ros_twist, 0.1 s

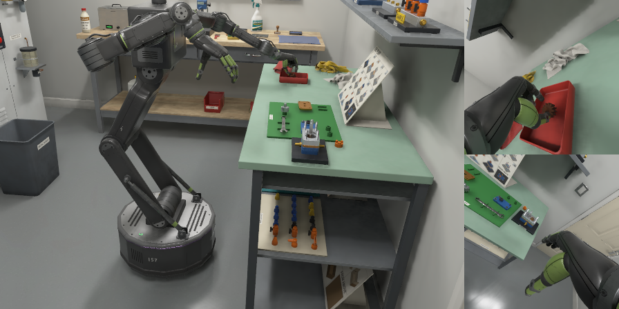R 342 -449 1137, 1 -1 -100, 100 0 1, 96, tips 15 -12 123, 21 106 124, 4 106 125, -13 107 122, -28 104 102. L 606 557 915, 34 19 -92, -81 -44 -39, 15, tips 14 -25 125, 15 -68 126, 7 -42 72, -10 -40 64, -21 -39 58. Base. Camera 559 -1708 1489, -11 89 -44, 99 14 2

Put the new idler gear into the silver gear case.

right_twist: {linear: {x: 0.000, y: 0.000, z: 0.000}, angular: {x: 0.00, y: 0.00, z: 0.00}}
right_gripper: {position: 0.096}
right_thumb: {thumb_x: 0.000, thumb_y: 0.000, thumb_z: 0.000}
right_index: {index_x: 0.000, index_y: 0.000, index_z: 0.000}
right_middle: {middle_x: 0.000, middle_y: 0.000, middle_z: 0.000}
right_ring: {ring_x: 0.000, ring_y: 0.000, ring_z: 0.000}
right_little: {little_x: 0.000, little_y: 0.000, little_z: 0.000}
left_twist: {linear: {x: 0.000, y: 0.000, z: 0.000}, angular: {x: 0.00, y: 0.00, z: 0.00}}
left_gripper: {position: 0.014}
left_thumb: {thumb_x: 0.000, thumb_y: 0.000, thumb_z: 0.000}
left_index: {index_x: 0.000, index_y: 0.000, index_z: 0.000}
left_middle: {middle_x: 0.001, middle_y: -0.005, middle_z: 0.010}
left_ring: {ring_x: 0.001, ring_y: 0.000, ring_z: 0.010}
left_little: {little_x: 0.000, little_y: 0.000, little_z: 0.000}
cmd_vel: {linear: {x: 0.000, y: 0.000}, angular: {z: 0.00}}
